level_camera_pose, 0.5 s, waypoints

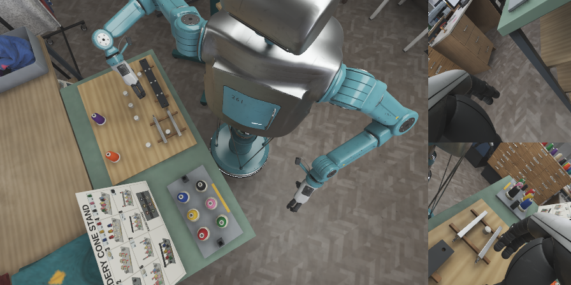R -356 769 500, 1 100 -2, 53 -2 -85, 53, tips 16 13 124, 21 81 125, 4 81 126. L 330 942 52, 0 100 0, 41 0 91, 96, tips 15 12 123, 21 -106 124, 4 -106 125. Base. Camera 928, -3 95 31, 100 3 0
R411692375501600498553498415053t500500500i500500500m500500500 L583736263500600500541500591096t500500500i500500500m500500500 B500500500

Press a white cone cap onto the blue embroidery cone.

R395700414500600500561500421053
